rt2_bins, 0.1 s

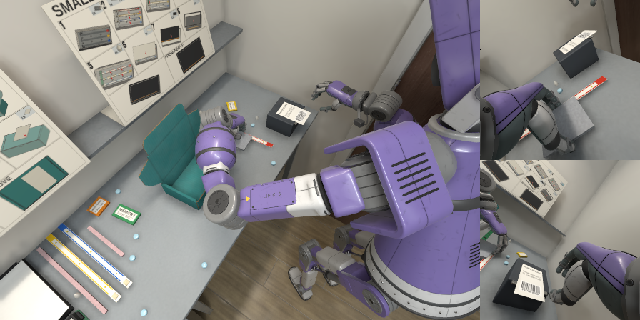R 450 -8 1001, 50 18 -85, 80 29 53, 35, tips 15 22 124, 21 72 125, 4 72 125, -12 72 122. L 511 287 872, 1 -1 -100, -63 78 -2, 71, tips 16 -4 124, 21 -87 126, 4 -92 126, -12 -87 121. Base. Camera -58 508 1620, 51 -21 -83, -38 -93 0

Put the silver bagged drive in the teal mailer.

0 128 128 128 128 128 128 162 128 128 128 128 128 128 128 128 128 128 128 128 128 128 132 128 128 128 107 128 128 128 128 128 128 128 128 128 128 128 128 128 128 128
